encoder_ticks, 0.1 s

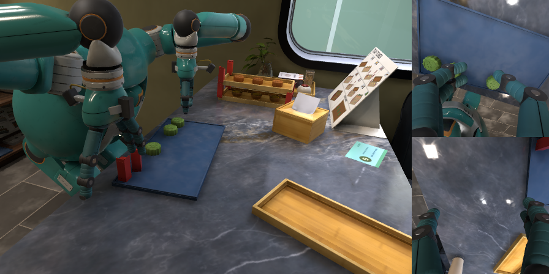R joints 117 121 -67 120 -67 97 120, 382 -419 187, 0 0 -100, 0 100 0, 126, tips 0 -75 146, 12 74 147, -12 74 147. L joints 131 43 -66 123 -74 95 41, 344 -3 150, 0 0 -100, 35 -94 0, 41, tips 0 29 145, 12 -29 146, -12 -28 146. Torso joints 278. Base. Camera 668 -775 472, -28 84 -46, 94 33 4
3376,3419,1283,3417,1281,3148,3416,126,0,-75,146,12,74,147,-12,74,147,3534,2539,1293,3445,1208,3130,2510,41,0,29,145,12,-29,146,-12,-28,146,278,0,0,2048

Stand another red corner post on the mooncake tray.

3376,3420,1282,3417,1281,3147,3415,126,0,-75,146,12,74,147,-12,74,147,3558,2437,1275,3389,1193,3117,2567,40,0,30,145,12,-29,146,-12,-28,146,278,0,0,2048
